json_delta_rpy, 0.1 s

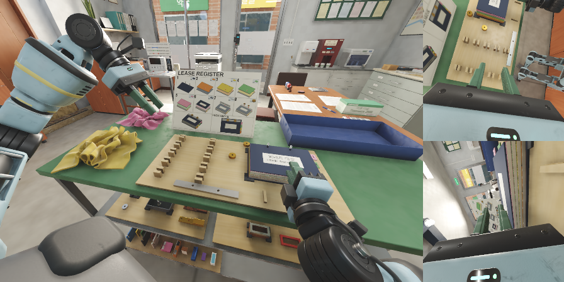R 574 0 92, 93 34 -12, -11 -4 -99, 20. L 477 398 222, 21 -57 -79, -93 -36 1, 36. Base. Head 32 35. Camera 226 46 378, 70 43 -57, 53 -85 0

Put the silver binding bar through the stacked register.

{"right": {"position": {"x": -0.6, "y": 1.0, "z": 14.6}}}
